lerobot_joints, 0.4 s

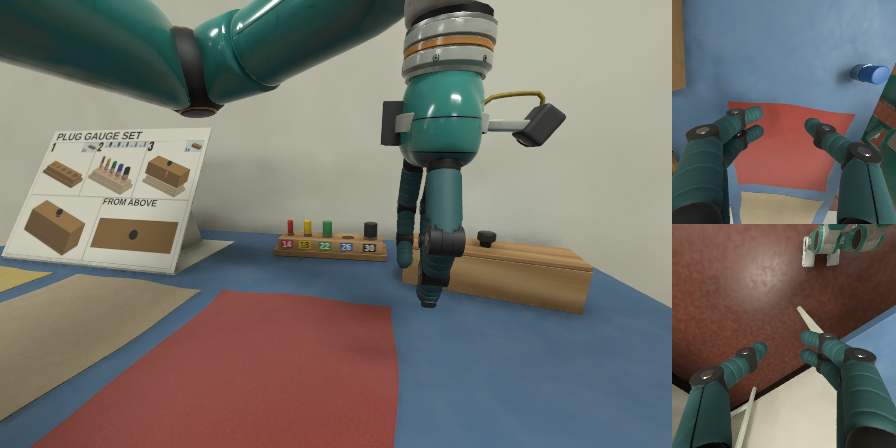R joints 75 103 -53 135 106 -84 -37, 315 -320 1005, 1 1 -100, 0 100 1, 36, tips 0 -27 146, 12 26 147, -12 26 147. L joints 81 62 -55 125 91 -100 117, 375 167 972, 1 3 -100, -80 -61 -3, 45, tips 0 32 146, 12 -31 147, -12 -31 146. Torso joints 466. Base. Head 46 14. Camera 172 67 1065, 68 69 -25, 72 -70 0
{"right_j1.pos": 74.7, "right_j2.pos": 103.1, "right_j3.pos": -52.8, "right_j4.pos": 135.5, "right_j5.pos": 105.7, "right_j6.pos": -84.3, "right_j7.pos": -36.6, "right_grip.pos": 29, "right_thumb_x.pos": 0.0, "right_thumb_y.pos": -27.4, "right_thumb_z.pos": 145.7, "right_index_x.pos": 11.5, "right_index_y.pos": 26.2, "right_index_z.pos": 147.2, "right_middle_x.pos": -11.5, "right_middle_y.pos": 25.7, "right_middle_z.pos": 146.8, "left_j1.pos": 81.3, "left_j2.pos": 61.9, "left_j3.pos": -54.5, "left_j4.pos": 124.8, "left_j5.pos": 91.4, "left_j6.pos": -100.1, "left_j7.pos": 117.1, "left_grip.pos": 36, "left_thumb_x.pos": 0.0, "left_thumb_y.pos": 31.8, "left_thumb_z.pos": 146.0, "left_index_x.pos": 11.5, "left_index_y.pos": -30.8, "left_index_z.pos": 146.9, "left_middle_x.pos": -11.5, "left_middle_y.pos": -30.5, "left_middle_z.pos": 146.4, "t1.pos": 466.0, "forward.pos": 0.0, "left.pos": 0.0, "turn_left.pos": 0.0, "pan.pos": 45.7, "tilt.pos": 14.2}

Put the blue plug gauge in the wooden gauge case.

{"right_j1.pos": 74.8, "right_j2.pos": 103.3, "right_j3.pos": -52.7, "right_j4.pos": 135.5, "right_j5.pos": 105.8, "right_j6.pos": -84.2, "right_j7.pos": -36.6, "right_grip.pos": 29, "right_thumb_x.pos": 0.0, "right_thumb_y.pos": -27.5, "right_thumb_z.pos": 145.6, "right_index_x.pos": 11.5, "right_index_y.pos": 26.3, "right_index_z.pos": 147.1, "right_middle_x.pos": -11.5, "right_middle_y.pos": 25.7, "right_middle_z.pos": 146.7, "left_j1.pos": 88.5, "left_j2.pos": 51.0, "left_j3.pos": -61.3, "left_j4.pos": 127.4, "left_j5.pos": 91.7, "left_j6.pos": -98.3, "left_j7.pos": 132.1, "left_grip.pos": 36, "left_thumb_x.pos": 0.0, "left_thumb_y.pos": 31.9, "left_thumb_z.pos": 145.9, "left_index_x.pos": 11.5, "left_index_y.pos": -30.9, "left_index_z.pos": 146.8, "left_middle_x.pos": -11.5, "left_middle_y.pos": -31.0, "left_middle_z.pos": 146.3, "t1.pos": 465.5, "forward.pos": 0.0, "left.pos": 0.0, "turn_left.pos": 0.0, "pan.pos": 45.7, "tilt.pos": 14.2}
